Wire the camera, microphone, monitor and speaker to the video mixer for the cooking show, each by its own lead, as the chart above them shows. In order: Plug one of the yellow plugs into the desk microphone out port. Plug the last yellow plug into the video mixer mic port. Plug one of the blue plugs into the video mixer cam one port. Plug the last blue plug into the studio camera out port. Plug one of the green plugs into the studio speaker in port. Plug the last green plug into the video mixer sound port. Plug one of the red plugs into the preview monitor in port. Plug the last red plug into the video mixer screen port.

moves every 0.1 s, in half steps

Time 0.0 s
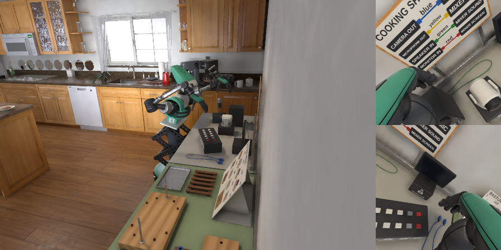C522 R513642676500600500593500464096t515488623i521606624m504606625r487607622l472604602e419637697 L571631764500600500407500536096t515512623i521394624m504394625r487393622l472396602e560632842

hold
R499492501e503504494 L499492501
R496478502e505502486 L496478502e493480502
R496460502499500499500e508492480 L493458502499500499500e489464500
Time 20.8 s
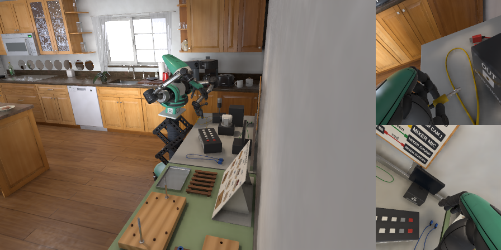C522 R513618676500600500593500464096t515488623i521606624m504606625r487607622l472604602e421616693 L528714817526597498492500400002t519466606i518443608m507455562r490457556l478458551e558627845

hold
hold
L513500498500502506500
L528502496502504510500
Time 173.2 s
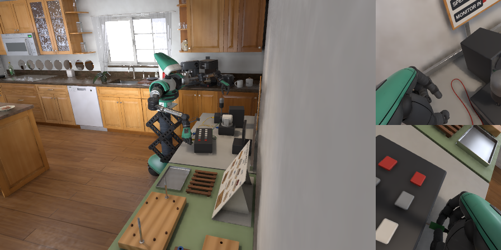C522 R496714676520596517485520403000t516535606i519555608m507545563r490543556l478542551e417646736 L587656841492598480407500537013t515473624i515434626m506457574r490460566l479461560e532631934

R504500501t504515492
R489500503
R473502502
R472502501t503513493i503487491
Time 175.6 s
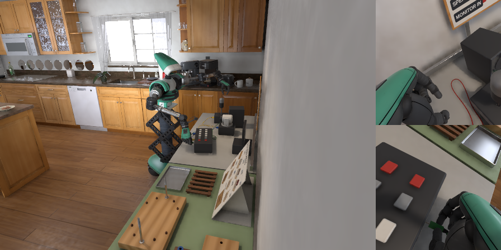C522 R496713676528594517490521403000t518535606i519555608m507545563r490543556l478542551e414645736 L587656841492598480407500537013t515473624i515434626m506457574r490460566l479461560e532631934

Rt502514492i502486490
Rt502515492i501485489
Rt503514492i502486490
R507498501499506501500t504520488i504481486
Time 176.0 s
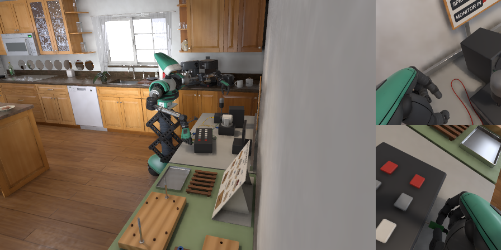C522 R496713676528594517490521403000t518535606i519555608m507545563r490543556l478542551e414645736 L587656841492598480407500537013t515473624i515434626m506457574r490460566l479461560e532631934

R516498501500516503500t504522486i504479484e524498498
R523498499502518504500i505479484e534502499
R527498498502516504500t504523486
R525498496500512503500i505479483
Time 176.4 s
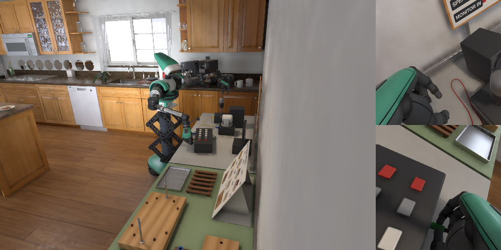C522 R498713676527595515480521404000t516535606i518556609m507545563r490543556l478542551e418645736 L587656841492598480407500537013t515473624i515434626m506457574r490460566l479461560e532631934

hold
hold
hold
hold
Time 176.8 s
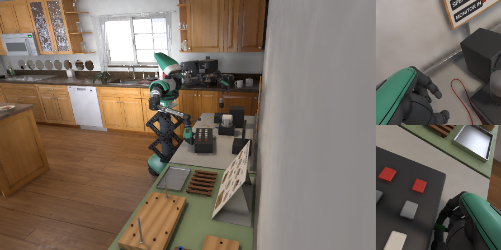C522 R500713675527595514477521405000t515536606i519556609m507545563r490543556l478542551e420646736 L587656841492598480407500537013t515473624i515434626m506457574r490460566l479461560e532631934

hold
R504498501
R496498502
R493498502
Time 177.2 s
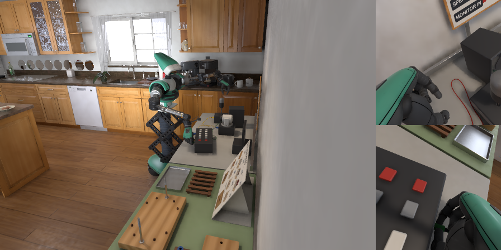C522 R500713675528595514477521405000t516536606i519556609m507545563r490543556l478542551e420646736 L587656841492598480407500537013t515473624i515434626m506457574r490460566l479461560e532631934

R493498502
hold
hold
hold
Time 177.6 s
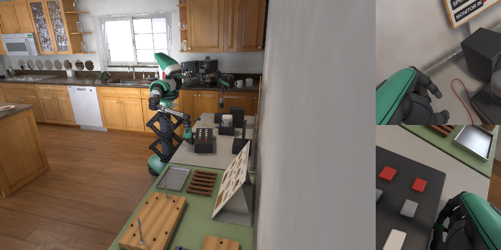C522 R500713676528595514478521405000t517536607i519556609m507545563r490543556l478542551e419645736 L588656841492598481407499537013t515473624i515434626m506457574r490460566l479461560e532631935

Rt503512493i502488492 L489512517497510500500t500499500i500501500
R497498500t499500500i500499500 L481528534494522503500
Rt499499500i499501500 L478544556489534506500t500499500
R496494502t500498500i499502500 L476552566486542509500
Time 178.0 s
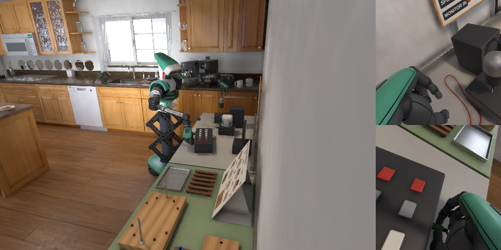C522 R499713675527595514477521405001t516534607i519557609m507545563r490543556l478542551e419645736 L584663849486596478415500553011t515472624i515435626m506457574r490460566l479461560e529635942

R480482503t500498499i499502499 L475558573486550512500
R465462505t500497500i499502500 L472560576486556512500
R458436513496494499500t500493501i499509498m500499504r500498504l500499503 L471562580486558515500
R465412522491488497500t500495501i499508499m500498507 L471566583486558517500
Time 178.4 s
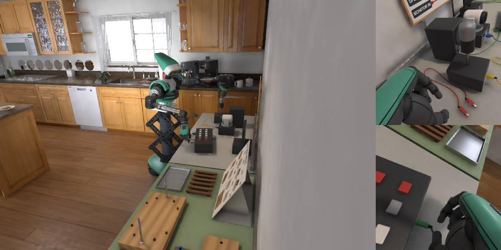C522 R492704677528595512479519404010t517529607i518564608m507544565r490542558l478541553e411642736 L577675864469592478441499581011t515472624i515435626m506457574r490460566l479461560e522641954

R485390533487484496500t501498499i500505499m500498507r500498506l501498506 L471574583488560519500
R507378539486484495500t501500499m499500506l501499504 L473580579491560519500
R520374540486482495500i500499500m499501504r500500504l500500503 L476578566493558519500
R526376536486482495500m500501503r500500502l500500502 L480570553495552517500e522524463
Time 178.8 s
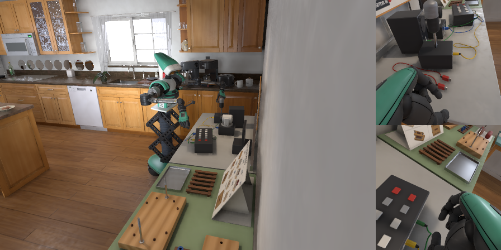C522 R494679685530595506491509401011t517528606i518566608m506543573r490541563l478540557e401636738 L571690879451586489478500597011t515472624i515435626m506457574r490460566l479461560e521648953

R526382530489482495500r500500502 L484554537496544516500
R525388526490484493500r500500502 L488538524499534513500
R520406522491486495500l500500501 L493522513502520507500
R517426516493490496500r500499501 L497508506
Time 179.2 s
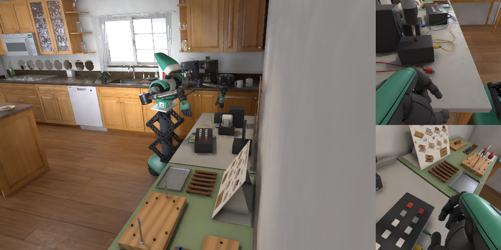C522 R499658690533594502502501400011t517528606i517566608m506544574r490541566l478539559e401634738 L569697885443582498497500600011t515472624i515435626m506457574r490460566l479461560e525651946

R509458508 L499500501500502500500
R503484503499498499500
hold
hold
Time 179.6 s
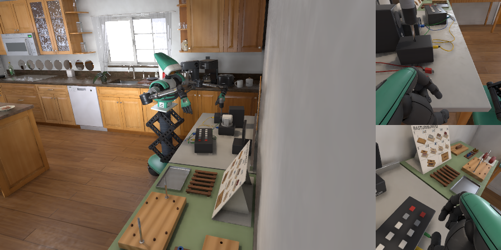C522 R499654690534594501504500400011t517528606i517566608m506544574r490540566l478540559e403633737 L569697885443582498498501600011t515472624i515435626m506457574r490460566l479461560e525651946

B500500499
B500503491
B501509477
B503516461
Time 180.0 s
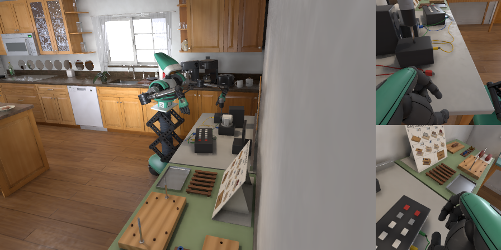C522 R493655689534594500499500400011t517528606i517566608m506544574r490540566l478540559e400633740 L571697880443582501502500600011t515472624i515435626m506457574r490460566l479461560e528651945

B504521447
B505524436
B506527429
B506528427
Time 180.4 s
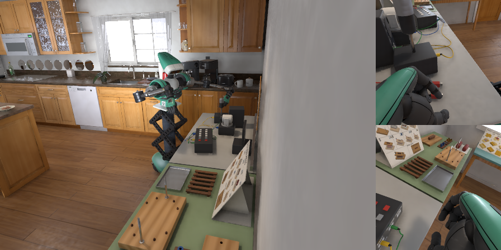C522 R466654690533594494481500402011t517528606i517566608m506544574r490540566l478540559e385633755 L578697863444582511521501598011t515472624i515435626m506457574r490460566l479461560e546651935

B505527429
B505524436
B504521446
B503516459
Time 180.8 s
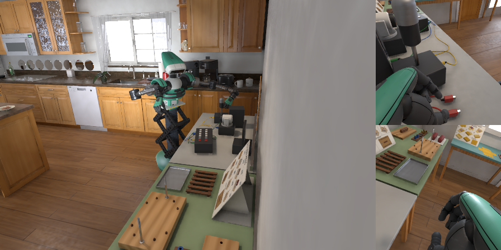C522 R442654694532594488464500407011t517528606i517566608m506544574r490540566l478540559e371633774 L581697846447582521537501593011t515472624i515435626m506457574r490460566l479461560e563651921

B501509476
hold
hold
hold
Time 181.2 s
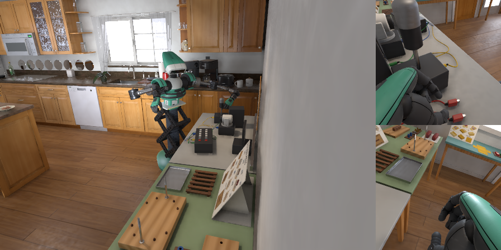C522 R437654695532594487462500408011t517528606i517566608m506544574r490540566l478540559e369633778 L581697843448582522540500592011t515472624i515435626m506457574r490460566l479461560e567651917

hold
hold
hold
hold
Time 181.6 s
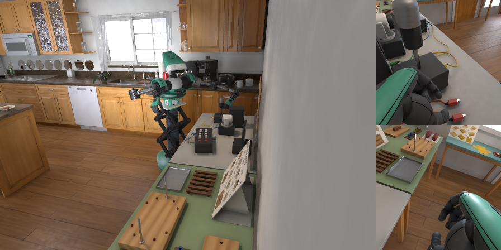C522 R438654695531594487462500408011t517528606i517566608m506544574r490540566l478540559e369633778 L581697843448582522540501592011t515472624i515435626m506457574r490460566l479461560e567651918

hold
L499520504501510501500
L499542510504516504500
L499560507503514503500
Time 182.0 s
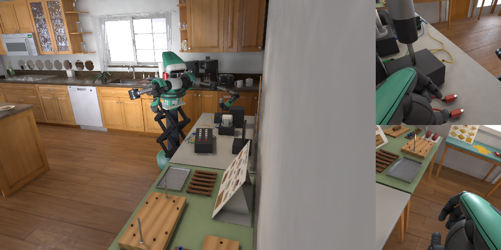C522 R437654695531594487462500408011t517528606i517566608m506544574r490540566l478540559e369633778 L581703845448581527546500589011t515472624i515435626m506457574r490460566l479461560e566653914

L499558501
L499538499
L499514501500500500500
hold
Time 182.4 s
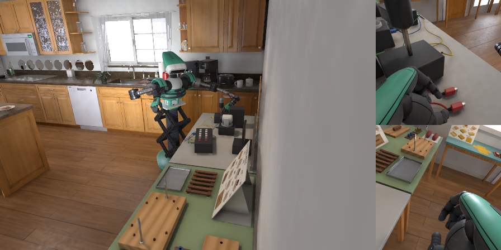C522 R438654695531594487462500408011t517528606i517566608m506544574r490540566l478540559e369633778 L581709845448581528547500588011t515472624i515435626m506457574r490460566l479461560e566656911

hold
L487504507
L472512515
L467526518
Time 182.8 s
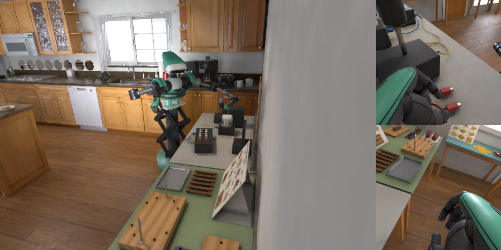C522 R438655695531594487462500408011t517528606i517566608m506544574r490540566l478540559e369633778 L577711846449581528547500588011t515472624i515435626m506457574r490460566l479461560e565656915

L471534516499498501500
L483536512
L495532506
L501520501
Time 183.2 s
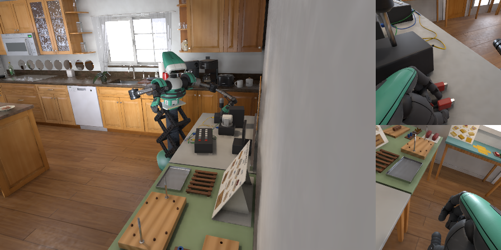C522 R438654695531594487462500408011t517528606i517566608m506544574r490540566l478540559e369633778 L574718848448581527546500589011t515472624i515435626m506457574r490460566l479461560e564659918

hold
hold
Lt500497500i500503500
Lt500495500i500505500
Lt500495500i500506500
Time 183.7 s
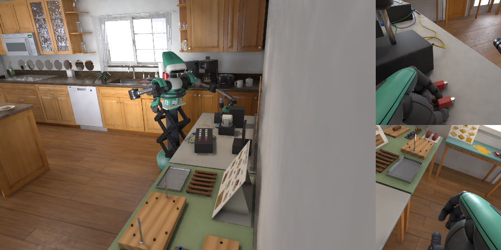C522 R438654695531594487462500408011t517528606i517566608m506544574r490540566l478540559e369633778 L575719848448581527546500589007t515469625i515437626m506457574r490460566l479461560e564659918

Lt500495500i501506500
Lt500495500i501506500
Lt500499500i500504500
Lt501491497i502510496m500500499r500500499l500500499
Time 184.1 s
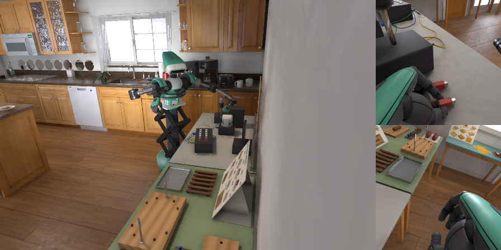C522 R438654695531594487462500408011t517528606i517566608m506544574r490540566l478540559e369633778 L575718848448581527546500589002t515466625i516442627m506457574r490460566l479461560e564659918

Lt502482493i503518492m500500497r500500497l501500497
Lt503475490i505523489
Li504522490m500500497r500500497l501500497
Li505523489m500500497r500500497
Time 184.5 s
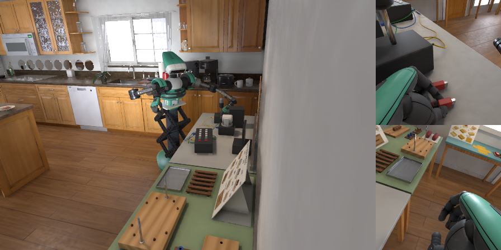C522 R438654695531594487462500408011t517528606i517566608m506544574r490540566l478540559e369633778 L575719848448581527546500589000t515464624i516444625m506456571r490460563l479461557e564659918

L500494500m500500497l500500498
L499488499m500500497r500500497l500500498
L499478499
L500470500t503476490m500500497r500499497l500499498e504482507
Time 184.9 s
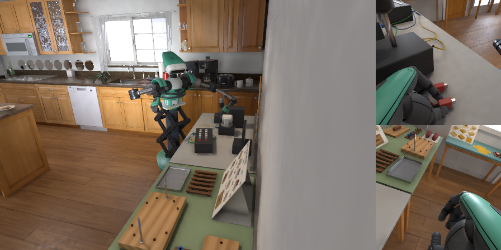C522 R438654695531594487462500408011t517528606i517566608m506544574r490540566l478540559e369633778 L574716848448581527546500589000t515465624i516444625m507456568r491460559l479461554e564658919

L500462500
L501458501m500500497l500499498
L499472501m500500497r499499498
hold
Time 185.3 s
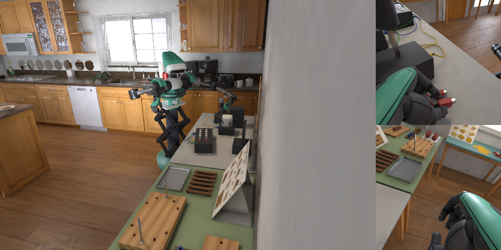C522 R438654695531594487462500408011t517528606i517566608m506544574r490540566l478540559e369633778 L575709848448581527546500589000t515464624i516444625m507456564r490459557l479460552e565655921

hold
L500498500m500499499r500498499l500499499
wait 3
L500498500
hold
hold
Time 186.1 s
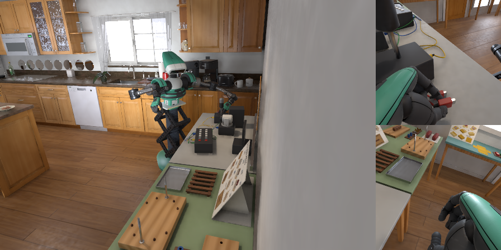C522 R438654695531594487462500408011t517528606i517566608m506544574r490540566l478540559e369633778 L575709848448581527546500589000t515464624i516444625m507455562r490457555l478458551e565655921

hold
L500478503
L502454504500498500500
L502432504500494500500
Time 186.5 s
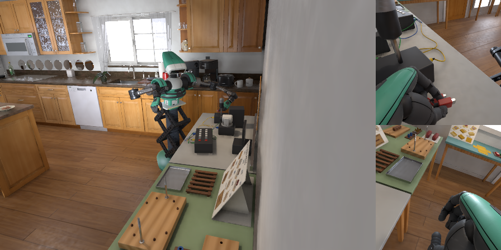C522 R438654695531594487462500408011t517528606i517566608m506544574r490540566l478540559e369633778 L575703849448581526546500589000t515464624i516444625m507455562r490457555l478458551e565653922

L502420504500492500500
L507402504499488501500
L513388507497480506500
L516376507496470507500e498460540
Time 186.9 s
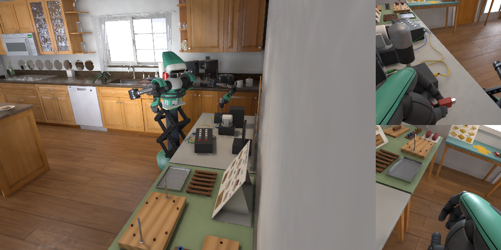C522 R438654695531594487462500408011t517528606i517566608m506544574r490540566l478540559e369633778 L576682849443580519535502594000t515464624i516444625m507455562r490457555l478458551e565648928

L516372507496462510500e494456547
L516368501495456511500
L511368497493454513500
L506368497493456516500
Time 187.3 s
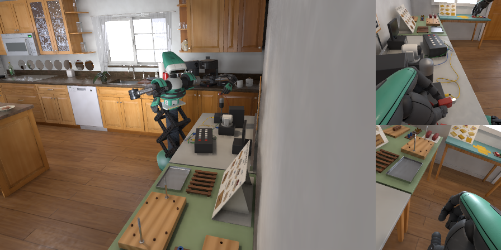C522 R438654695531594487462500408011t517528606i517566608m506544574r490540566l478540559e369634778 L579655849435576497505508600000t515464624i516444625m507455562r490457555l478458551e564640937

L499370499495456520500
L490370502494456524500
L483368500492456526500
L480368501491458527500
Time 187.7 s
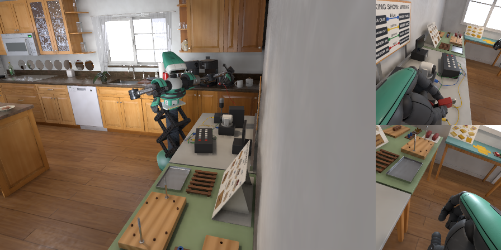C522 R438654695531594487462500408011t517528606i517566608m506544574r490540566l478540559e369634778 L576628848428564473473510596000t515464624i516444625m507455562r490457555l478458551e560635945

L480370498492458529500
L479376496495462528500
L476382496497468530500
L477394498498474528500e503484497
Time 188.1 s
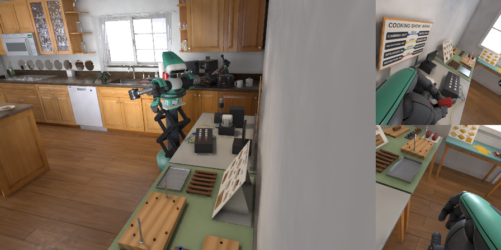C522 R438654695531594487462500408011t517528606i517566608m506544574r490540566l478540559e369634778 L572602846426548452448505585000t515464624i516444625m507455562r490457555l478458551e558632948

L483408498498478526500e505484489
L486418498499482521500e508486483
Re500500500 L489428497499486521500e511486480
L489428497501486520500
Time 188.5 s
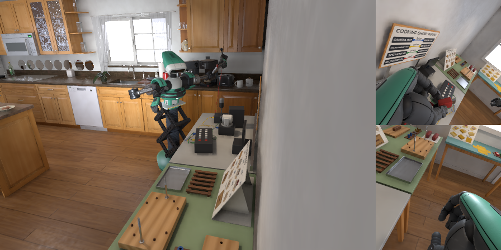C522 R438654695531594487462500408011t517528606i517566608m506544574r490540566l478540559e369633778 L569585846426536443438496578000t515464624i516444625m507455562r490457555l478458551e560629945

L489432500501488520500
L487430502500488517500
L487430502500488517500
L486426500500490517500
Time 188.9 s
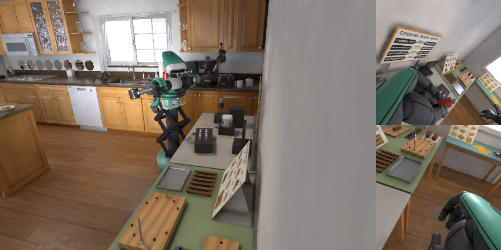C522 R438654695531594487462500408011t517528606i517566608m506544574r490540566l478540559e369633778 L567570845428527437432487572000t515464624i516444625m507455562r490457555l478458551e562625940

L486424500502490516500e507464463
L484418502502492516500e505454460
L482414505502492516500e502450458
L482420505502492516500e499452460
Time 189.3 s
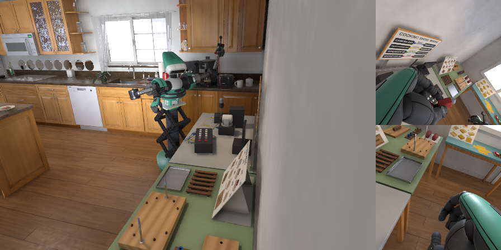C522 R438654695531594487462500408011t517528606i517566608m506544574r490540566l478540559e369634778 L563553846429520433430479568000t515464624i516444625m507455562r490457555l478458551e563616931

L483430506503492514500e493454469
L487446505500494511500i504522490
L490460502500496508500
L494478500
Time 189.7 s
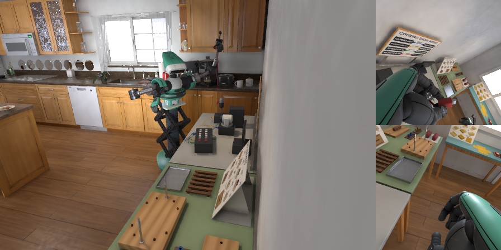C522 R437654695531594487462500408011t517528606i517566608m506544574r490540566l478540559e369634778 L561543846430516431429472565000t515464624i518443625m507455562r490457555l478458551e562608926

hold
hold
hold
hold
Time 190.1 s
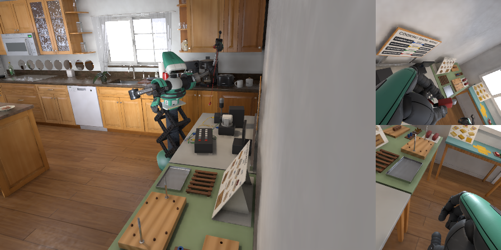C522 R438654695531594487462500408011t517528606i517566608m506544574r490540566l478540559e369634778 L561542846430516431429472565000t515464624i518443625m507455562r490457555l478458551e562608925

Lt505476490
L500502500
hold
hold
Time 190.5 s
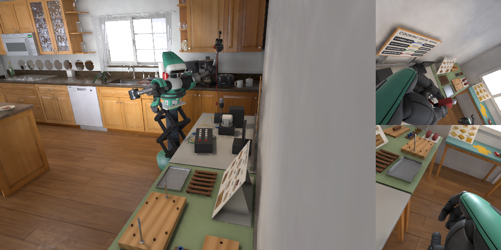C522 R438654695531594487462500408011t517528606i517566608m506544574r490540566l478540559e369634778 L561543846430516431429472565000t516464624i518443625m507455562r490457555l478458551e562608926

hold
hold
hold
hold
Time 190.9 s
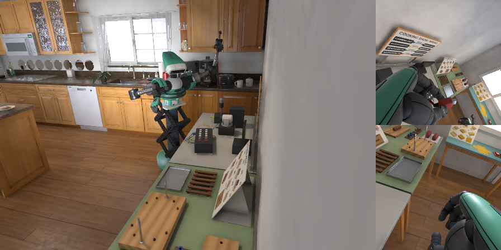C522 R438654695531594487462500408011t517528606i517566608m506544574r490540566l478540559e369634778 L561543846430516431429473565000t516464624i518443625m507455562r490457555l478458551e562608926

hold
hold
hold
hold
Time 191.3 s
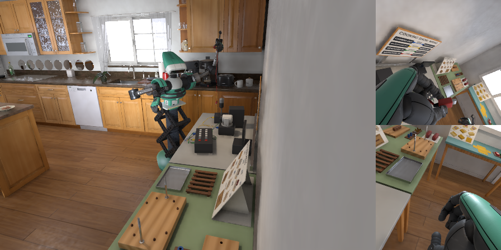C522 R438654695531594487462500408011t517528606i517566608m506544574r490540566l478540559e369634778 L561543846430516431429473565000t516464624i518443625m507455562r490457555l478458551e562608926

hold
hold
hold
Lt506476490
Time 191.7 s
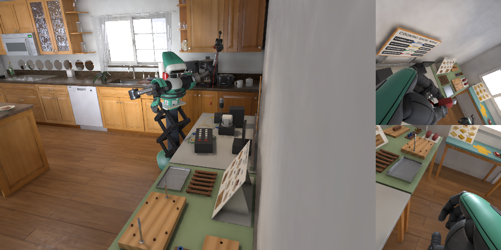C522 R438654695531594487462500408011t517528606i517566608m506544574r490540566l478540559e369634778 L561543846430516431429473565000t516464624i518443625m507455562r490457555l478458551e562608926

hold
hold
hold
hold
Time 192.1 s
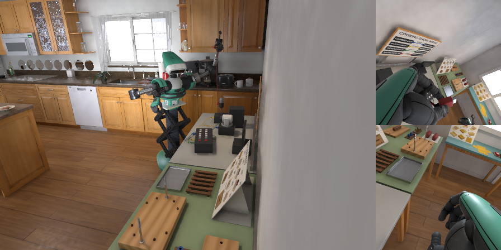C522 R438654695531594487462500408011t517528606i517566608m506544574r490540566l478540559e369634778 L561543846430516431429473565000t518464624i518443625m507455562r490457555l478458551e562608926

hold
hold
hold
hold
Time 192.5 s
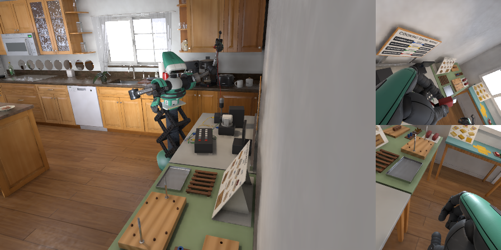C522 R438654695531594487462500408011t517528606i517566608m506544574r490540566l478540559e369634778 L561543846430516431429473565000t518464624i518443625m507455562r490457555l478458551e562608926

hold
hold
hold
hold
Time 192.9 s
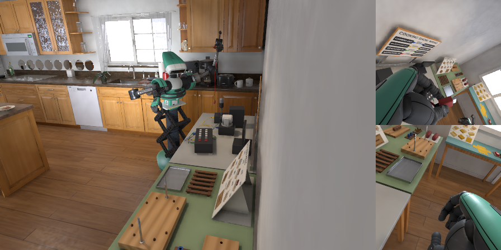C522 R438654695531594487462500408011t517528606i517566608m506544574r490540566l478540559e369634778 L561543846430516431429473565000t518464624i518443625m507455562r490457555l478458551e562608926

hold
hold
hold
hold
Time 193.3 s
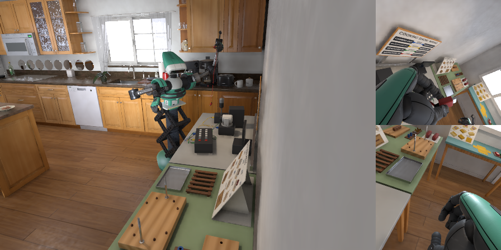C522 R438654695531594487462500408011t517528606i517566608m506544574r490540566l478540559e369634778 L561543846430516431429473565000t518464624i518443625m507455562r490457555l478458551e562608926

hold
hold
hold
Lt503476490
